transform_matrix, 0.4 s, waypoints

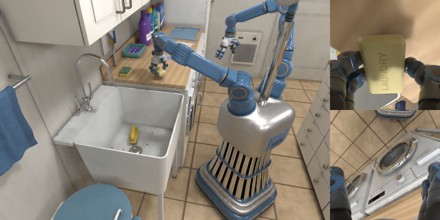R 398 -99 1041, 0 0 -100, 0 100 0, 115, tips 0 -72 116, 15 70 117, -15 70 117. L 568 343 967, 3 1 -100, 3 -100 0, 50, tips 0 36 116, 15 -37 117, -15 -36 117. Camera -598 1019 1650, 68 -42 -61, -53 -85 -1
right matrix: -1.000 0.000 -0.002 0.398 0.000 1.000 0.000 -0.099 0.002 0.000 -1.000 1.041; gripper: 0.115; thumb: 0.000 -0.072 0.116; index: 0.015 0.070 0.117; middle: -0.015 0.070 0.117
left matrix: 0.999 0.034 0.033 0.568 0.034 -0.999 0.006 0.343 0.033 -0.004 -0.999 0.967; gripper: 0.050; thumb: 0.000 0.036 0.116; index: 0.015 -0.037 0.117; middle: -0.015 -0.036 0.117

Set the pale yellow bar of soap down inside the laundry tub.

right matrix: -1.000 0.000 -0.001 0.398 0.000 1.000 0.000 -0.099 0.001 0.000 -1.000 1.041
left matrix: 0.999 0.035 0.031 0.474 0.035 -0.999 0.003 0.452 0.031 -0.002 -1.000 0.945; gripper: 0.035; thumb: 0.000 0.024 0.112; index: 0.015 -0.027 0.115; middle: -0.015 -0.027 0.115
